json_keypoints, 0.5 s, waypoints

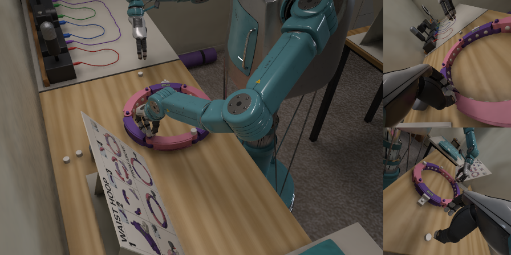R 411 -300 126, 0 -1 -100, 17 98 -1, 53, tips 15 13 125, 21 80 125, 4 81 126. L 463 91 68, -1 1 -100, -50 87 1, 14, tips 15 -31 124, 21 -59 125, 4 -61 125. Base. Camera 555 922 897, -20 -68 -70, -96 27 0
{"right": {"points": [411.6, -299.2, 246.3, 405.0, -335.7, 126.6, 417.7, -264.2, 126.1], "thumb": [15.2, 12.9, 124.5], "index": [21.2, 80.2, 125.4], "middle": [4.4, 80.7, 125.7]}, "left": {"points": [463.8, 89.3, 188.4, 454.5, 105.3, 68.6, 471.4, 75.7, 68.2], "thumb": [15.5, -30.7, 124.2], "index": [21.1, -58.9, 125.3], "middle": [4.4, -60.7, 125.4]}, "base": [0.0, 0.0, 0.000]}

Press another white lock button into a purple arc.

{"right": {"points": [411.5, -299.3, 246.6, 404.9, -335.6, 126.8, 417.5, -264.4, 126.4], "index": [21.1, 80.4, 125.4], "middle": [4.4, 80.8, 125.7]}, "left": {"points": [464.3, 89.3, 181.5, 458.4, 99.5, 61.7, 468.5, 81.8, 61.4], "thumb": [15.6, -38.0, 122.2], "index": [21.4, -55.5, 124.3], "middle": [4.0, -55.8, 123.1]}}
